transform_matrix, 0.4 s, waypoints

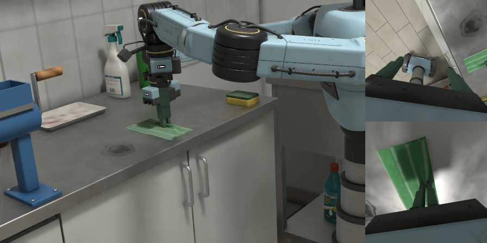R 493 -323 14, -2 -3 -100, -75 -66 3, 7. L 486 -4 161, 0 0 -100, 0 -100 0, 110. Camera 480 1250 527, -2 -95 -31, -100 5 -8
right matrix: 0.662 -0.749 -0.022 0.493 -0.749 -0.662 -0.025 -0.323 0.004 0.033 -0.999 0.014; gripper: 0.007
left matrix: 1.000 0.000 0.000 0.486 0.000 -1.000 0.000 -0.004 0.000 0.000 -1.000 0.161; gripper: 0.110

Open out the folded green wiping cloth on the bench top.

right matrix: 0.663 -0.749 -0.023 0.493 -0.749 -0.662 -0.026 -0.322 0.005 0.035 -0.999 0.019; gripper: 0.005
left matrix: 1.000 0.001 -0.001 0.487 0.001 -1.000 -0.001 -0.005 -0.001 0.001 -1.000 0.161
